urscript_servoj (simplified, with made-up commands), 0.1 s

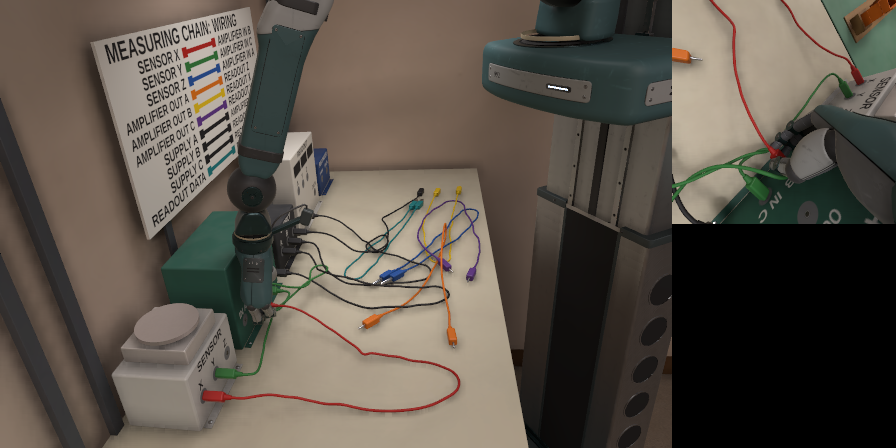R joints 11 76 84 12 -77, 552 -126 47, -14 -57 -81, 41 71 -57, 7, tips 15 37 124, 27 59 126, 9 60 126. Torso joints 848. Base. Camera 660 646 567, -28 -85 -44, -93 35 -9
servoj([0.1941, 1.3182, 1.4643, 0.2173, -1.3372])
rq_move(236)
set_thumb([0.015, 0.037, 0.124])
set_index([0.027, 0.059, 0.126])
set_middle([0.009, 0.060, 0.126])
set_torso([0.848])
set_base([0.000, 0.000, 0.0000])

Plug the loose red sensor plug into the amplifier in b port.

servoj([0.2050, 1.3363, 1.4078, 0.2426, -1.3456])
rq_move(255)
set_thumb([0.020, 0.072, 0.106])
set_index([0.020, 0.040, 0.118])
set_middle([0.005, 0.040, 0.116])
set_base([0.000, 0.000, -0.0001])
